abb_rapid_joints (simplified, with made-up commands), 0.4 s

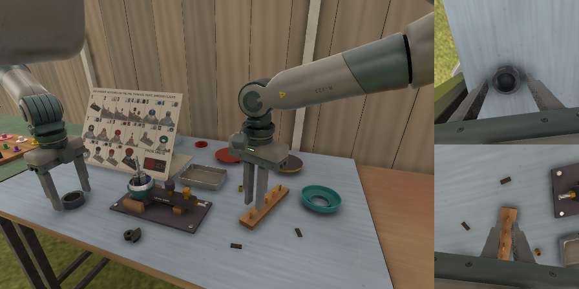R joints 54 57 -104 128 -134 70 -79, 348 -280 64, 0 0 -100, 33 94 0, 20. L joints 53 45 -125 135 25 -74 21, 228 222 27, 0 0 -100, 100 3 0, 81. Torso joints 939. Base. Camera -105 -379 431, 83 36 -42, 39 -92 -2
T_ROB_R: MoveAbsJ [54.5,57.1,-103.9,127.8,-134.4,70.5,-79.5], v10, fine, tool0;
T_ROB_R: g_MoveTo 20.3;
T_ROB_L: MoveAbsJ [53.2,45.3,-125.4,134.9,24.9,-74.0,20.8], v10, fine, tool0;
T_ROB_L: g_MoveTo 80.5;
Set_torso [939.5];
Set_base [0.0,0.0,0.0];

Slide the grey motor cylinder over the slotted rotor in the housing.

T_ROB_R: MoveAbsJ [54.5,56.9,-103.9,128.0,-134.4,70.7,-79.3], v10, fine, tool0;
T_ROB_L: MoveAbsJ [53.2,45.4,-125.3,134.8,25.0,-73.9,21.0], v10, fine, tool0;
T_ROB_L: g_MoveTo 78.2;
